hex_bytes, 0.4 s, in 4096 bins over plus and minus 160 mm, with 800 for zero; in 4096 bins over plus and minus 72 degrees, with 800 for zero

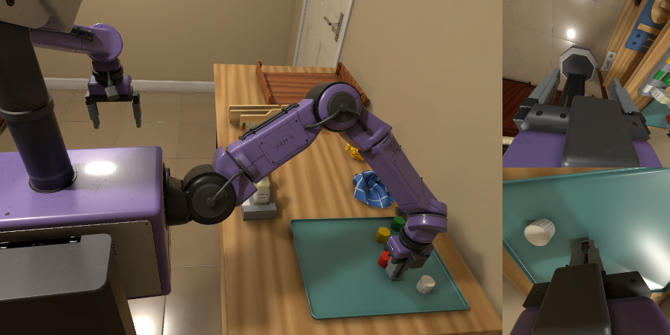R 433 772 528, 0 100 0, -98 0 -21, 12. L -307 552 794, 0 100 0, 98 0 18, 94. Base. Camera 801, 5 65 76, 100 -8 0

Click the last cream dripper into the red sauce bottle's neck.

7EF805737800800800FF5800800800800800800000800800800
